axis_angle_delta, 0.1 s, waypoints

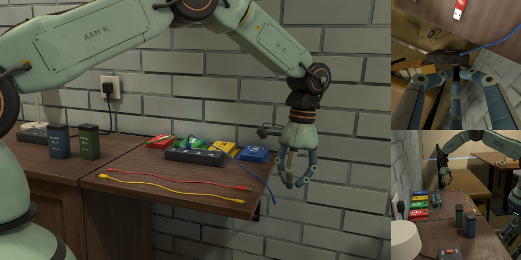R 380 -467 826, -7 7 -100, 96 -26 -8, 17, tips 0 -16 147, 14 8 147, -14 8 147. Base. Camera -418 -411 1159, 94 22 -26, 23 -97 1

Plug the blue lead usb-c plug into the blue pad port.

position: 0.2 0.1 0.1; rotation: 0.03 0.12 0.99 9.6; gripper: 1.6; thumb: 0.0 0.0 0.0; index: 0.0 0.0 0.0; middle: 0.0 0.0 0.0
base: -0.1 0.0 0.0
